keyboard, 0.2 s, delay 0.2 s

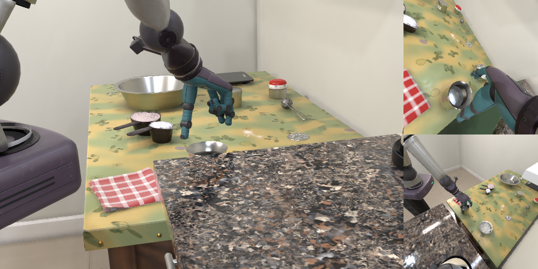R -7 325 1017, 0 100 0, 69 0 72, 96, tips 15 -12 123, 23 106 124, 6 106 125, -10 40 66, -21 39 60. Camera 483, -1 32 95, 100 5 0

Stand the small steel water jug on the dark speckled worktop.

> f22
